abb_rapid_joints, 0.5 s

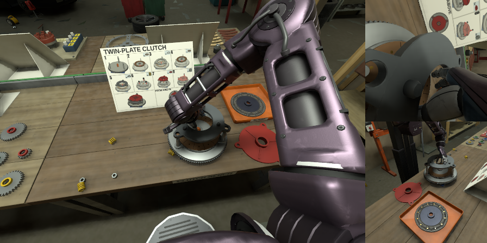R joints 114 19 -141 118 69 -76 93, 443 -168 967, -26 -53 -81, 96 -14 -22, 81, tips 41 11 104, 20 108 94, -3 101 105, -12 93 102, -33 104 71. Torso joints 720. Base. Head -13 52. Camera 127 -20 1434, 60 -14 -79, -23 -97 0
MoveAbsJ [114.0,19.0,-141.4,117.5,69.2,-75.6,92.6], vmax, fine, tool0;
g_MoveTo 80.6;
Set_thumb [41.0,10.5,103.9];
Set_index [19.7,107.6,93.9];
Set_middle [-2.6,101.1,105.1];
Set_ring [-12.1,92.8,101.7];
Set_little [-32.5,103.8,71.1];
Set_torso [720.0];
Set_base [0.0,0.0,0.0];
Set_head [-13.2,52.0];

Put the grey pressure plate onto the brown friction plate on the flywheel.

MoveAbsJ [113.4,18.9,-141.3,117.8,68.2,-75.9,93.8], vmax, fine, tool0;
Set_thumb [48.8,-24.3,89.4];
Set_index [20.1,107.1,94.2];
Set_middle [-11.3,116.4,94.3];
Set_ring [-22.3,109.8,91.6];
Set_little [-32.6,103.5,72.0];
Set_base [0.0,-0.1,0.0];
